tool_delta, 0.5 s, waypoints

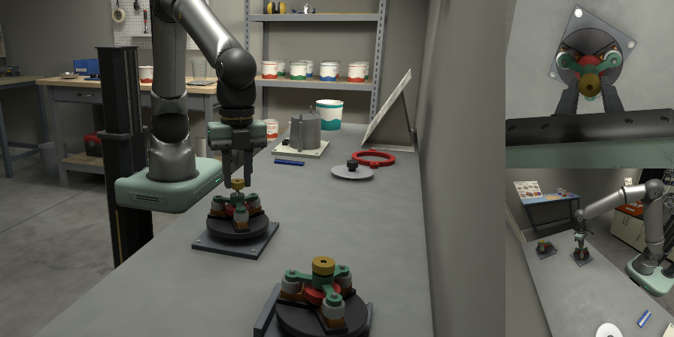R -30 293 833, 0 100 -1, 97 0 24, 30. Base. Camera 1271, 0 30 95, 100 0 0

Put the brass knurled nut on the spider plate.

R500500508500500500470 B500500500
